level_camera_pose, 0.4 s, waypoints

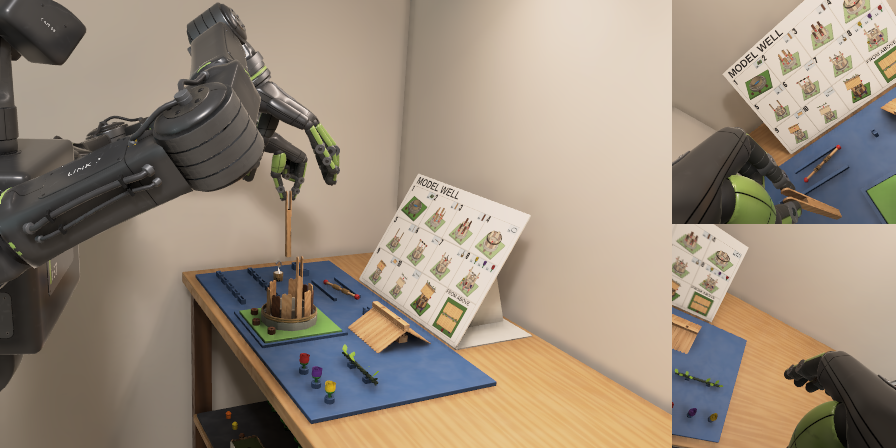R -60 209 1034, 0 100 0, 99 0 15, 96, tips 15 -12 123, 21 106 124, 4 106 125, -13 107 122, -28 104 102. L -87 349 1509, 1 100 1, -89 1 -45, 0, tips 15 -35 124, 16 -55 126, 6 -45 63, -10 -42 56, -22 -42 51. Base. Camera 601, 1 26 96, 100 -4 0
R485552508500600500599500515096t500500500i500500500m500500500r500500500l500500500 L478587627501600501411501455000t500500500i500500500m500500500r500500500l500500500 B500500500

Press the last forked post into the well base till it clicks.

R485552509 L477589603501600501411501454000t503487496i502511496r500499500
